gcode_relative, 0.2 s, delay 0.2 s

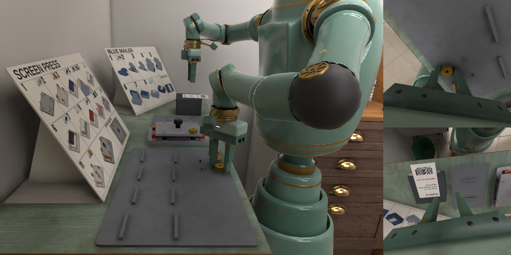R 361 -299 162, 0 0 -100, -13 99 0, 40. L 306 218 22, 0 0 -100, 71 -71 0, 34. Base. Camera 429 876 334, -6 -95 -31, -100 5 5

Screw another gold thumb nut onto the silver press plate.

T2 G91 G1 X0.4 Y0.1 Z-0.1 A0.0 B0.0 C0.0 S27.5
